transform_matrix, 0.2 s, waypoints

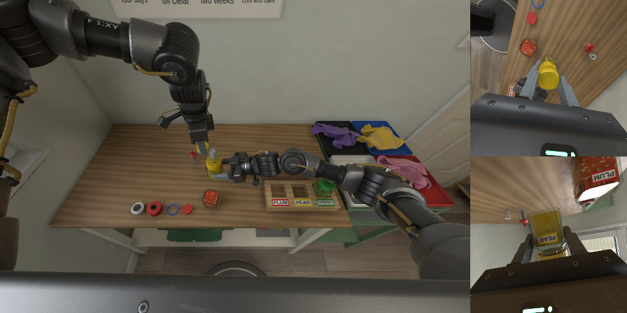R 503 75 117, 17 88 -44, -98 19 -1, 58. L 496 113 262, 0 0 -100, 97 23 0, 39. Base. Camera 126 0 680, 62 1 -79, 2 -100 0
right matrix: -0.078 -0.982 0.174 0.503 -0.431 0.191 0.882 0.075 -0.899 -0.006 -0.437 0.117; gripper: 0.058
left matrix: -0.230 0.973 -0.001 0.496 0.973 0.230 0.000 0.113 0.000 -0.001 -1.000 0.262; gripper: 0.039
base: 0.000 0.000 0.000

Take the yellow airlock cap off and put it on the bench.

right matrix: -0.077 -0.982 0.175 0.503 -0.429 0.191 0.883 0.075 -0.900 -0.007 -0.436 0.118; gripper: 0.045
left matrix: -0.228 0.974 -0.006 0.477 0.974 0.228 0.001 0.164 0.003 -0.005 -1.000 0.206; gripper: 0.030
base: 0.000 0.000 -0.001
